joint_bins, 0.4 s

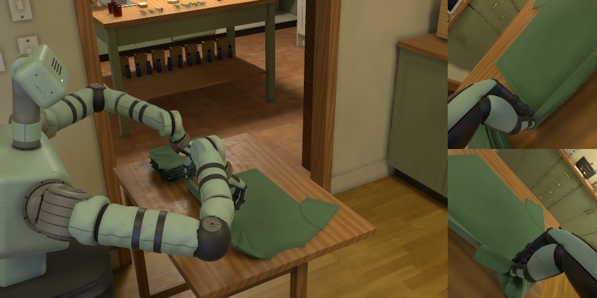R joints 73 53 -50 111 95 -115 107, 528 -141 113, -19 1 -98, 98 -6 -19, 0, tips 13 30 105, 18 42 105, 3 41 105. L joints 84 59 -74 104 91 -86 92, 544 158 60, -25 1 -97, -97 2 25, 0, tips 12 -29 105, 18 -41 105, 4 -40 105. Torso joints 187. Base. Camera -23 -1206 903, 40 79 -45, 88 -47 -5

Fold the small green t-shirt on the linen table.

131 125 131 115 131 131 112 0 128 128 128 128 128 128 128 128 128 130 126 129 121 134 127 122 0 128 128 128 128 128 128 128 128 128 128 128 128 128
